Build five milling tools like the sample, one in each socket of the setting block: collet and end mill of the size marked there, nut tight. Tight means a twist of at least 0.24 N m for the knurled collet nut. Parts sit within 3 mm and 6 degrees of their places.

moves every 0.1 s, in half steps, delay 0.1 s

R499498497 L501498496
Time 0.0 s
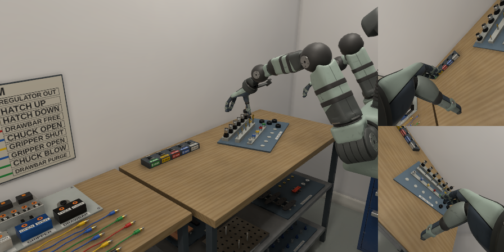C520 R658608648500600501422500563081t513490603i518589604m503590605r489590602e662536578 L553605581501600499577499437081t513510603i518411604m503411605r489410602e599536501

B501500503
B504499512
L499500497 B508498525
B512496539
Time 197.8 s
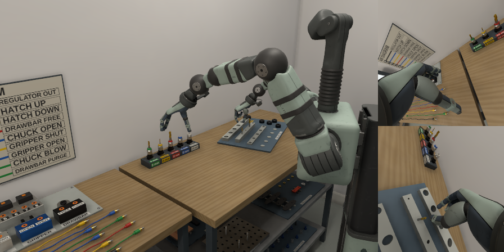C520 R571650677500600501400500510011t513523604i513555605m506537562r492534556e601572621 L487605531501600500594499467081t513510603i518411604m503411605r489410602e558536472

R507514498
hold
hold
hold
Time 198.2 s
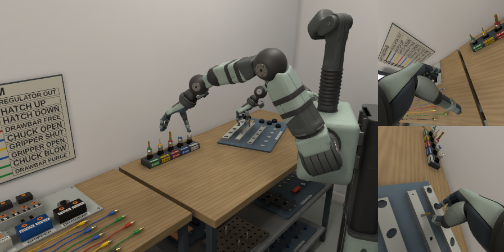C520 R572653677501600501400501507011t513523605i513555605m506537562r492534556e604574623 L487605531501600500594499467081t513510603i518411604m503411605r489410602e558536472

hold
hold
hold
R503498499
hold
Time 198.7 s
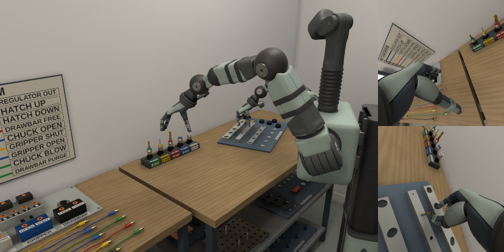C520 R572652677501600501400501508011t513523605i513555605m506537562r492534556e604574623 L487605531501600500594499467081t513510603i518411604m503411605r489410602e558536472

R503498497
hold
R501498496
hold
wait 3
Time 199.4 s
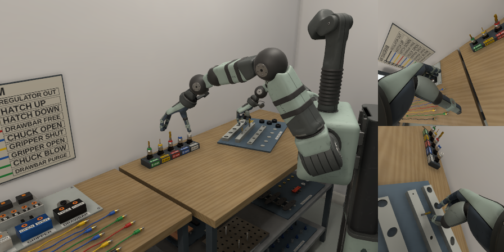C520 R572653678501600501400501508011t513523605i513555605m506537562r492534556e604575623 L487605531501600500594499467081t513510603i518411604m503411605r489410602e558536472

R499510496
R498526493
R500536494
R500538494
R500532494
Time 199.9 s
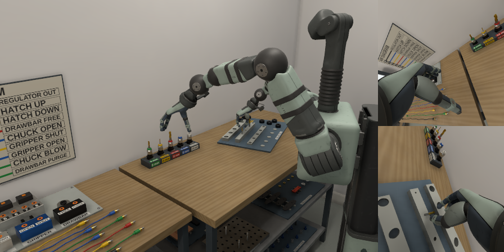C520 R572657677501600501400501508011t513523605i513555605m506537562r492534556e604577624 L487605531501600500594499467081t513510603i518411604m503411605r489410602e558536472

R501524496
R501512496
hold
hold
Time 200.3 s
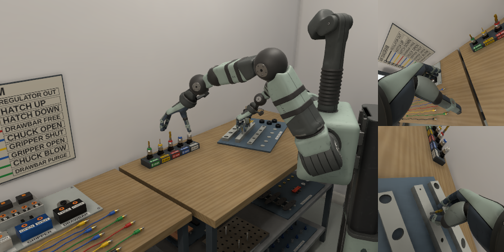C520 R572663677501600501400501508011t513523605i513555605m506537562r492534556e603580625 L487605531501600500594499467081t513510603i518411604m503411605r489410602e558536472

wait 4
R503496499
hold
hold
R501498498
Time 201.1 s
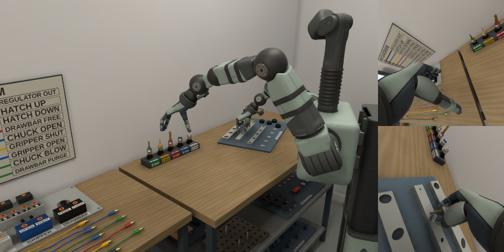C520 R572663677501600501400501508011t513523605i513555605m506537562r492534556e603581625 L487605531501600500594499467081t513510603i518411604m503411605r489410602e558536472

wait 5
Rt500504500i500499501
Rt500506500i500497501
Ri500496500
Rt500505500i501494500
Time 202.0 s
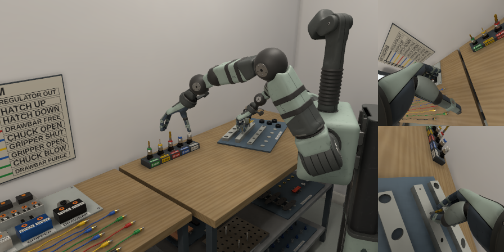C520 R572663677501600501400501508006t513527605i513554606m506537562r492534556e603581625 L487605531501600500594499467081t513510603i518411604m503411605r489410602e558536472

Rt500505500i501494500
Ri501494500
Rt500505500i501494500
Rt500501500i500495500
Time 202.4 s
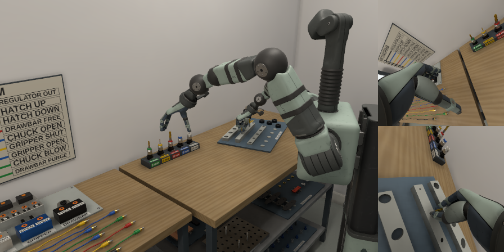C520 R572663677501600501400501508000t513531605i514548606m506537562r492534556e603581625 L487605531501600500594499467081t513510603i518411604m503411605r489410602e558536472

Rt500505498i500494498r500500499
Rm500500498r500500497
R501494496t501509498i501494498m500500497
R501488496t501507498r500500497
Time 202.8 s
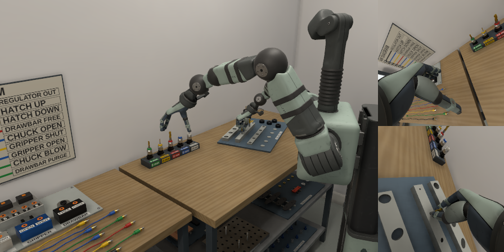C520 R572663677501600501400501508000t513532605i514546606m506537561r492534554e603581625 L487605531501600500594499467081t513510603i518411604m503411605r489410602e558536472

R501482496
R501482496i501493498m500500498r500501498
R501486496
R503492497
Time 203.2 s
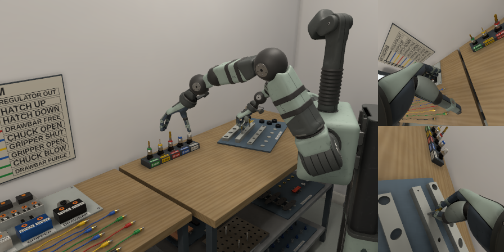C520 R572660677501600501400500508000t513533605i513546606m506537558r492534551e603579624 L487605531501600500594499467081t513510603i518411604m503411605r489410602e558536472

hold
hold
hold
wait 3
R501476498
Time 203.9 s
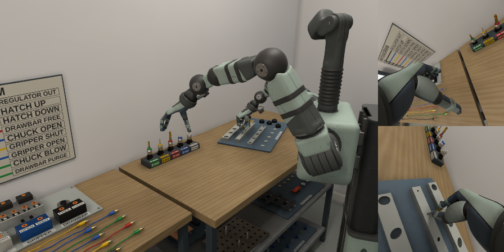C520 R572660677501600501400501508000t513532605i513546606m506537557r492535551e603578624 L487605531501600500594499467081t513510603i518411604m503411605r489410602e558536472

R498456495
R483442488500502500500
R465444479500504500500
R433456468500510500500
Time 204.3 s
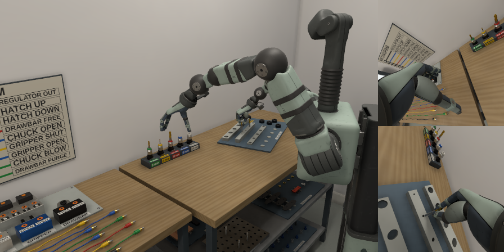C520 R571653677501600501400501508000t513532605i513546606m506537557r492535551e603574622 L487605531501600500594499467081t513510603i518411604m503411605r489410602e558536472

R405472456500514500500
R387480447500516500500
R382482443500516500500
R382482443500518500500
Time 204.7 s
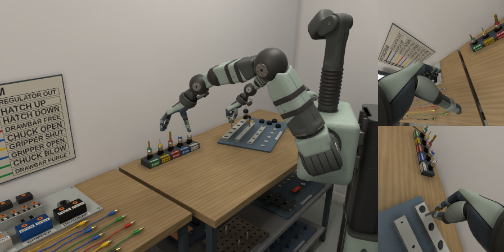C520 R549646667501600500402501518000t513532605i513546606m506537557r492535551e587565609 L487605531501600500594499467081t513510603i518411604m503411605r489410602e558536472

R384482444500518500500
R380480443503518499500 L503498497
R380480445503518499500
R378482442500518500500
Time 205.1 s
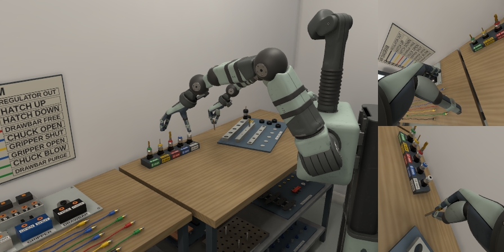C520 R527643658501600500404501529000t513532605i513546606m506537557r492535551e578564599 L487605531501600500594499467081t513510603i518411604m503411605r489410602e558536472

R380482445500518500500
R383482446502516501500
R385482447502516501500
R400488452502514501500
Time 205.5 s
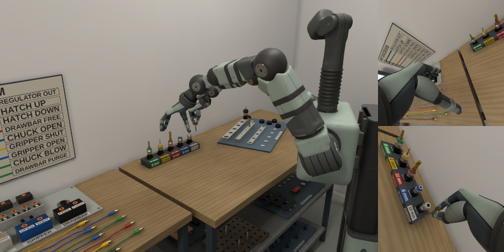C520 R502639646501600500409501541000t513532605i513546606m506537557r492535551e570567590 L487605531501600500594499467081t513510603i518411604m503411605r489410602e558536472

R424496463499512502500
R455508478499508502500
R482516490
R498514495
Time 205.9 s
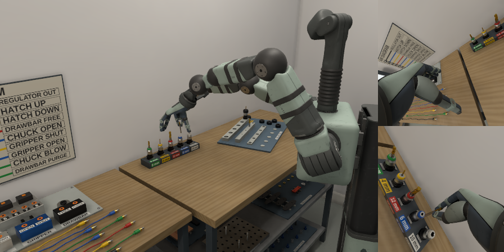C520 R484639638501600500413501549000t513532605i513546606m506537557r492535551e565576589 L487605531501600500594499467081t513510603i518411604m503411605r489410602e558536472

hold
hold
R503498497502500501500
hold
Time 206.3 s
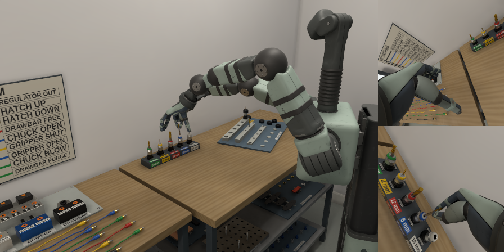C520 R484641638501600500413501549000t513532605i513546606m506537557r492535551e564578589 L487605531501600500594499467081t513510603i518411604m503411605r489410602e558536472

hold
hold
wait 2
R505496498
hold
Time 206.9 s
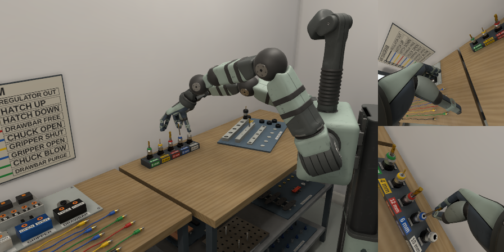C520 R484641638501600501413500549000t513532605i513546606m506537557r492535551e564578588 L487605531501600500594499467081t513510603i518411604m503411605r489410602e558536472

hold
hold
Rt500506499i502492498
hold
hold
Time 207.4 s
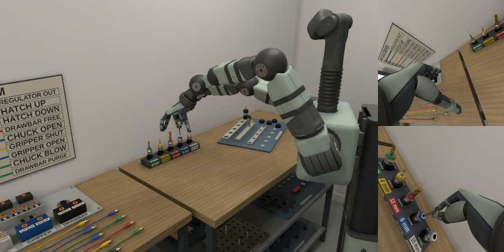C520 R484641638501600501413500549000t512532605i514546606m506537557r492535551e564578588 L487605531501600500594499467081t513510603i518411604m503411605r489410602e558536472

hold
Ri500495498
hold
R504500495
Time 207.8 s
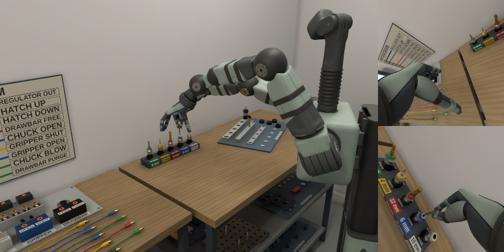C520 R484641638501600501413500549000t511531606i515544606m506537557r492535551e564578588 L487605531501600500594499467081t513510603i518411604m503411605r489410602e558536472

R503506497
R505512498
Rt502508498
hold
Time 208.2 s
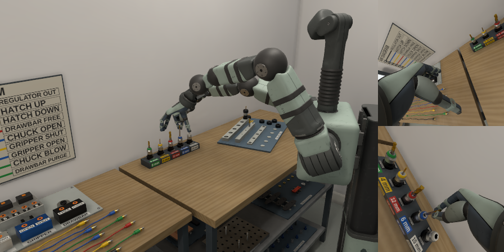C520 R484643639501600500413500549000t511531606i514544606m506537557r492535551e564578588 L487605531501600500594499467081t513510603i518411604m503411605r489410602e558536472

hold
hold
R503498497t503509498
hold
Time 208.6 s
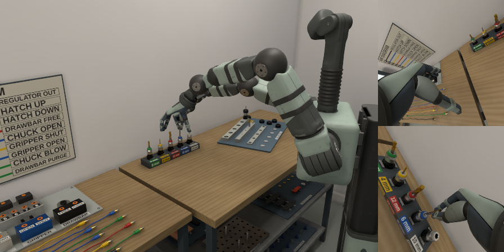C520 R484643639501600501413500549000t512530606i514544606m506537557r492535551e564578588 L487605531501600500594499467081t513510603i518411604m503411605r489410602e558536472

hold
hold
R501498498
R501500498
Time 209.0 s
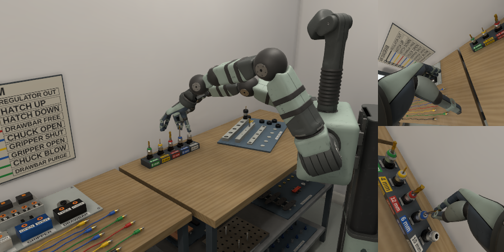C520 R484643639501600501413500549000t512530606i514544606m506537557r492535551e564578588 L487605531501600500594499467081t513510603i518411604m503411605r489410602e558536472

R503502499
R503502499
R503502499
hold
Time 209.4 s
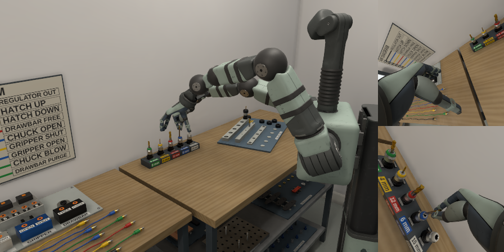C520 R484643639500600501413500549000t512530606i514544606m506537557r492535551e564579589 L487605531501600500594499467081t513510603i518411604m503411605r489410602e558536472

hold
R503502497
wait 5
R503494497
R503488497
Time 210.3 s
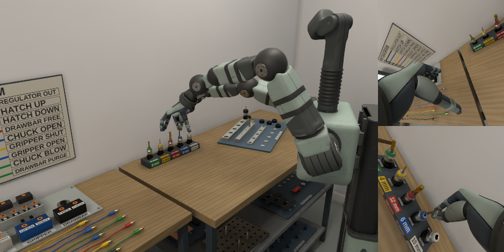C520 R484644639501600501413500549000t512531606i514543606m506537557r492535551e564580589 L487605531501600500594499467081t513510603i518411604m503411605r489410602e558536472

R503488499
hold
hold
hold
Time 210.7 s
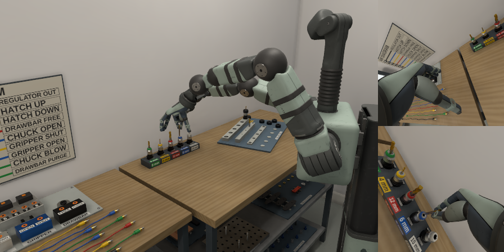C520 R484642639501600500413500549000t513530606i514543606m506537557r492535551e564579589 L487605531501600500594499467081t513510603i518411604m503411605r489410602e558536472

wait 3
R506500494
R509502493
hold
R506500496
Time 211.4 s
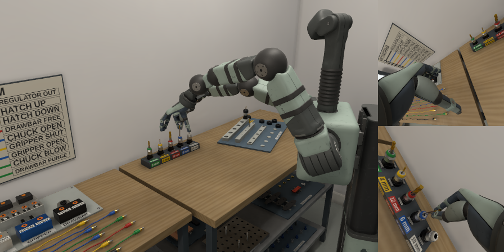C520 R484643639501600501413500549000t513531606i514544606m506537557r492535551e564578588 L487605531501600500594499467081t513510603i518411604m503411605r489410602e558536472

hold
R503498497
hold
hold
hold
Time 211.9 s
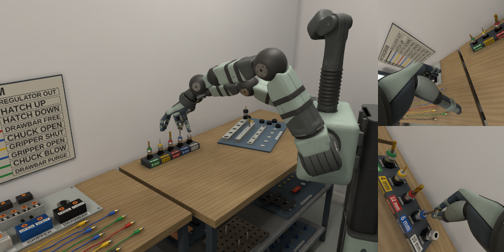C520 R485643639501600501413500549000t513531606i514544606m506537557r492535551e564578588 L487605531501600500594499467081t513510603i518411604m503411605r489410602e558536472

hold
R503500497
R501500496
R501502498
hold
R503500499
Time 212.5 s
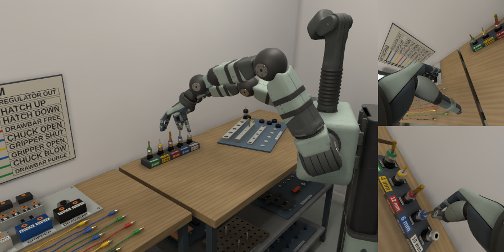C520 R484643639501600501413500549000t513531606i514544606m506537557r492535551e564578588 L487605531501600500594499467081t513510603i518411604m503411605r489410602e558536472

R503500499
hold
R503500497
hold
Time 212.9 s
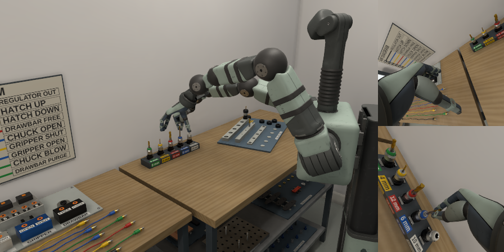C520 R484644639501600500413500549000t513531606i514544606m506537557r492535551e564579589 L487605531501600500594499467081t513510603i518411604m503411605r489410602e558536472

hold
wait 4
R501504496
R501512496
R503520497
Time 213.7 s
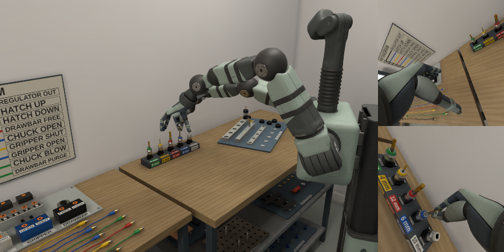C520 R484645639501600501413500549000t513531606i514544606m506537557r492535551e564580589 L487605531501600500594499467081t513510603i518411604m503411605r489410602e558536472

R503524499
R503526497
R503524497
hold
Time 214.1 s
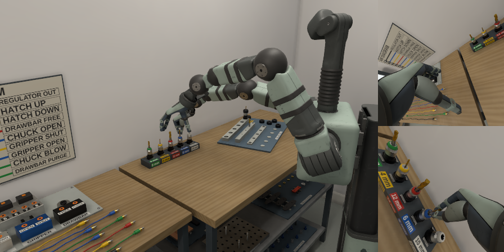C520 R484650639501600501413500549000t513531606i514544606m506537557r492535551e563582589 L487605531501600500594499467081t513510603i518411604m503411605r489410602e558536472

R501504496
hold
hold
hold
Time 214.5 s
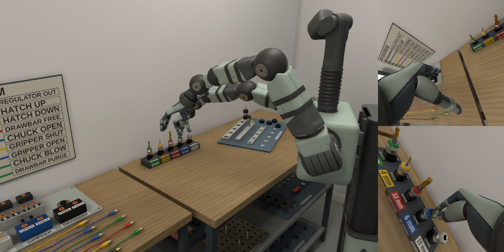C520 R484651639501600501413500549000t513531606i514544606m506537557r492535551e563583589 L487605531501600500594499467081t513510603i518411604m503411605r489410602e558536472

Rt501505498i500498499
Rt500501500i500499500
Rt500499500i500501500
hold
Rt501500500i500502501
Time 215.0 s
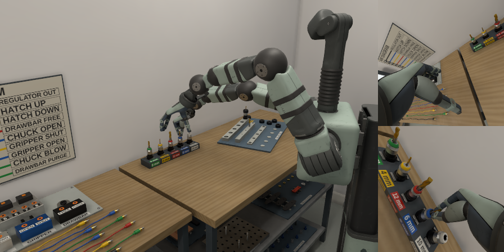C520 R484652639501600501413500549000t512529606i514544606m506537557r492535551e563584589 L487605531501600500594499467081t513510603i518411604m503411605r489410602e558536472

Rt501500500i500503501
Rt500497499i499507500
R503496497t500495499i499507500m500500502r500499502
Rt500494499i498510500m500500503r500499503
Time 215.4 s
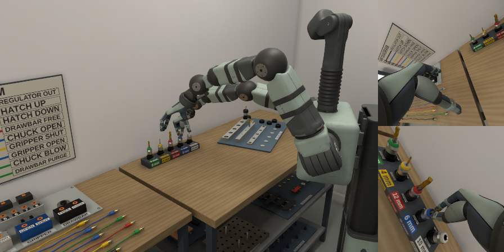C520 R484652639501600500413500549001t513528606i514547606m506537557r492535551e563584589 L487605531501600500594499467081t513510603i518411604m503411605r489410602e558536472

Ri498512500m500500504r500499503
Rr500500502
Ri500503498r500500502
hold
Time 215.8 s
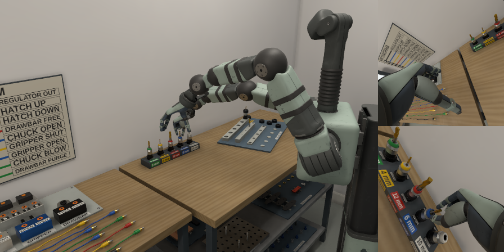C520 R484652639501600501413500549012t512522605i512556607m506537561r492534554e563583589 L487605531501600500594499467081t513510603i518411604m503411605r489410602e558536472

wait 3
Rm500500501
hold
hold
R503480497
R505458498
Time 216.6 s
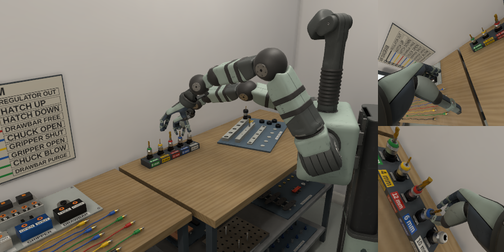C520 R484651639501600500413500549012t513522605i513556606m506537563r492534555e563583589 L487605531501600500594499467081t513510603i518411604m503411605r489410602e558536472

R512442502t500498500i500502500
R525442509
R549458528
R577480546500502500500e516468508
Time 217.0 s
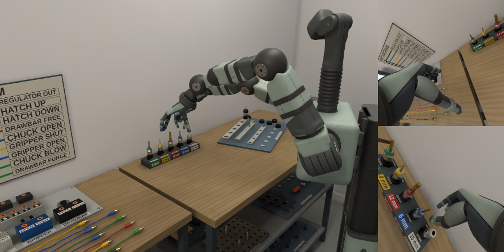C520 R487640641500600501413500549014t512520605i513558606m506537563r492534555e565577589 L487605531501600500594499467081t513510603i518411604m503411605r489410602e558536472

R598500560e522472516
R608506566e527474526
R613508570498502499500e533480537
R613506570
